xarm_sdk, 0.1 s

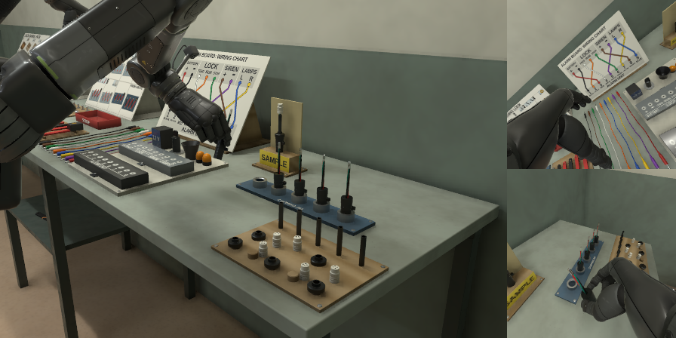R 519 -135 921, 49 1 -87, 3 -100 0, 9, tips 15 29 124, 16 61 125, 6 45 62, -10 43 56, -22 42 51. L 439 362 1104, 0 0 -100, -100 0 0, 96, tips 15 12 123, 21 -106 124, 4 -106 125, -13 -107 122, -28 -104 102. Base. Camera -113 -926 1197, 64 70 -32, 74 -68 0
right.set_servo_cartesian([518.5, -135.0, 921.1, 179.7, -29.4, 1.8])
right.set_gripper_position(82)
right.move_thumb(15.0, 28.6, 124.5)
right.move_index(16.0, 61.1, 125.4)
right.move_middle(6.4, 44.6, 62.4)
right.move_ring(-10.4, 43.2, 55.6)
right.move_little(-21.9, 41.7, 50.8)
left.set_servo_cartesian([438.6, 362.1, 1103.9, 179.9, 0.0, -90.0])
left.set_gripper_position(850)
left.move_thumb(15.0, 12.0, 123.1)
left.move_index(21.1, -105.7, 124.2)
left.move_middle(4.0, -106.2, 125.3)
left.move_ring(-12.6, -106.9, 121.5)
left.move_little(-28.1, -104.4, 102.2)
base.move(0.0, 0.0, 0.0)

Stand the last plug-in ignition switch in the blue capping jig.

right.set_servo_cartesian([540.1, -152.4, 919.5, 179.8, -38.5, 1.8])
right.set_gripper_position(0)
right.move_thumb(15.9, 40.1, 121.4)
right.move_index(16.5, 51.0, 122.1)
right.move_middle(6.4, 44.6, 62.3)
right.move_ring(-10.7, 43.6, 55.3)
right.move_little(-21.4, 41.6, 50.8)
left.set_servo_cartesian([438.5, 362.1, 1104.0, 179.9, 0.0, -90.0])
base.move(0.0, 0.1, 0.0)
